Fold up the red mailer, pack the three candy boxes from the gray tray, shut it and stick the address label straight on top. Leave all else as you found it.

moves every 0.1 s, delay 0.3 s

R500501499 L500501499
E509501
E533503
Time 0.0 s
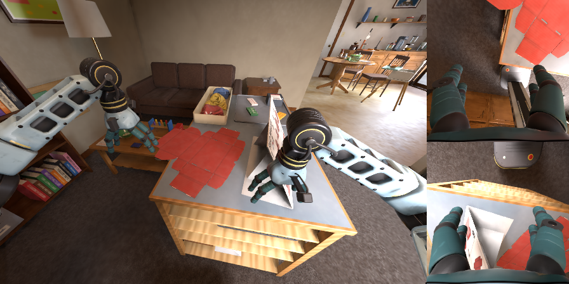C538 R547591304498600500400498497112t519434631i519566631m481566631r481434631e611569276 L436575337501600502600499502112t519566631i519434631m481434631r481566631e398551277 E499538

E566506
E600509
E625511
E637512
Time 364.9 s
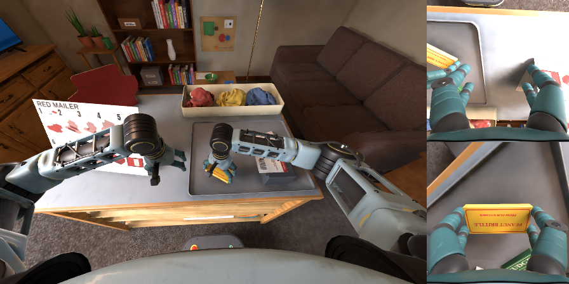C553 R509634314499600501412499548105t519440631i519561631m481561631r481439631e583580293 L463611307497599516400499491105t518562631i519441631m481441632r481559632e395573270 E497553

R514494533500481500500 L509516538497495499500
R515496534500481500500t500514503r500518504 L509516538497495499500
R515497534501481500500 L509516538497495499500
R514498534501481500500 L509515539497494499500
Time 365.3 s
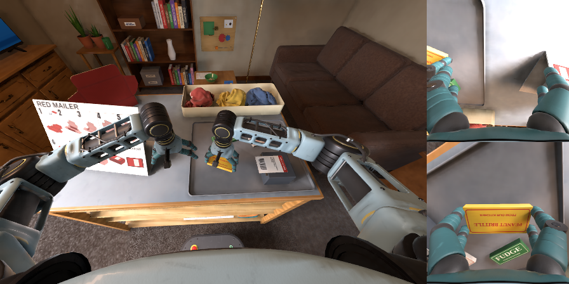C553 R511629323499600500405499530105t519440631i519561631m481561631r481439631e583576295 L466616319498599511401499484112t518580622i519421623m481421623r481579623e402575275 E497553

R513499535501481500500 L508515539498494499500
R513500535501482500500 L508515539498494499500
R513501536501482500500 L508515539498495499500
R512501536501481500500 L508515539497495499500
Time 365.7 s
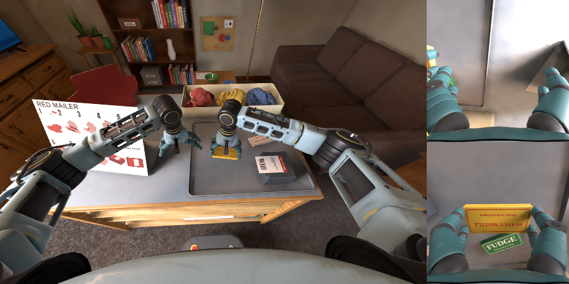C553 R516628334499600500400499508105t519440631i519561631m481561632r481439632e583573296 L469621332498600506402499478112t518580622i519420623m481420622r481580623e410576281 E497553

R512502537501481500500 L509515539498494499500
R512503537501482500500 L508515538498494500500
R511503532501484500500 L507513532499495500500
R508503525501488500500 L505510525499496500500
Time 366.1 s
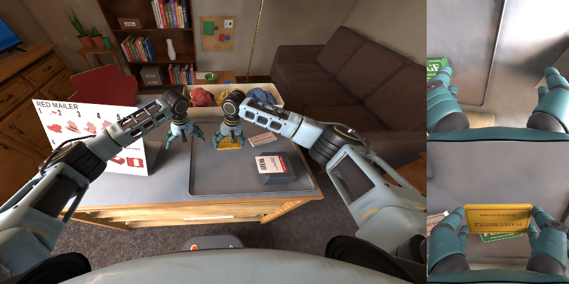C553 R520628347498600499401498487105t519440631i519561631m481561632r481439632e579570298 L471626345499600502404499472112t518580622i519420623m481420622r481580623e421575287 E497553

R505501515501492500500 L503506515
hold
hold
hold
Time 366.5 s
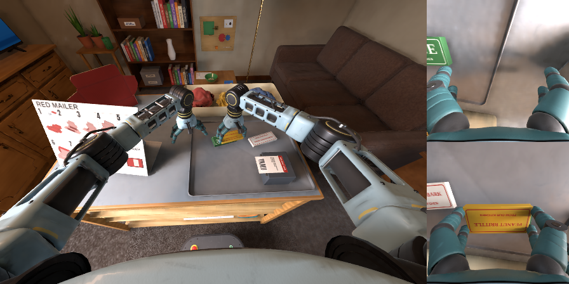C553 R523629358498600499405498468105t519440631i519561631m481561632r481439632e573569299 L474631356499600498406498467112t518580622i519420623m481420622r481580623e434573291 E497553

Ri500478504m500482503r500517503
hold
hold
hold
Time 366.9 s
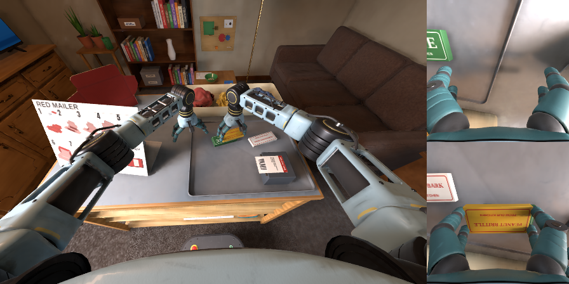C553 R524629360498600499406498465105t519440631i519561631m481561632r481439632e572568300 L474631359499600498406499466112t518580622i519420623m481420622r481580623e437572292 E497553

L499501498
hold
hold
L499500498
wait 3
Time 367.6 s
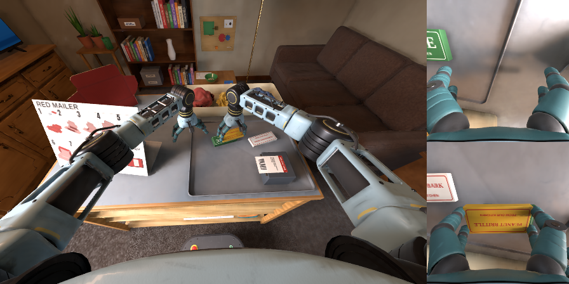C553 R524629360498600499406498465105t519440631i519561631m481561631r481439632e572568300 L474631359499600498406499466112t518580622i519420623m481420622r481580623e437572292 E497553

B500497500
B500486500
B500472500
R505501499 B500458500
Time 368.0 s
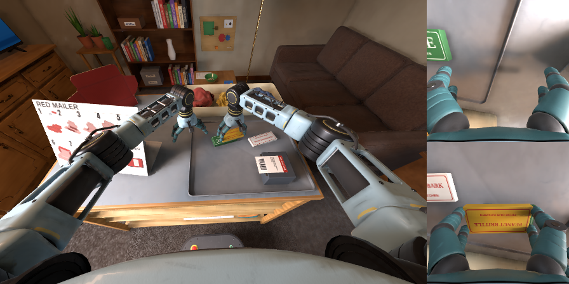C553 R524629360498600499406498465105t519440631i519561631m481561631r481439632e572568300 L474631358499600498406499466112t518580622i519420623m481420622r481580623e436572292 E497553

B500448499
Rt500515503i500477503m500483503r500516503 B500442499
B500442499
B500447500
